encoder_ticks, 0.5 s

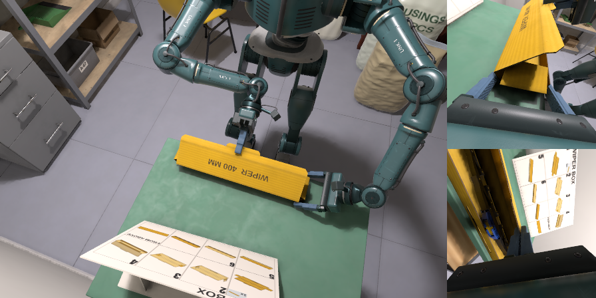R joints 67 19 -104 112 -6 -93 12, 495 -19 99, 93 1 -36, 36 0 93, 1. L joints 86 36 -141 58 -164 -63 52, 524 204 15, 0 -86 -50, -100 -1 1, 97. Torso joints 386. Base. Camera 906 110 871, -45 -20 -87, -34 94 -4
2808,2270,869,3319,1975,995,2189,1,3022,2462,447,2707,176,1336,2640,97,386,0,0,2048

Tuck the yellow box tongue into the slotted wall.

2790,2268,848,3318,1937,984,2205,0,3022,2463,450,2711,178,1339,2635,96,386,0,0,2048
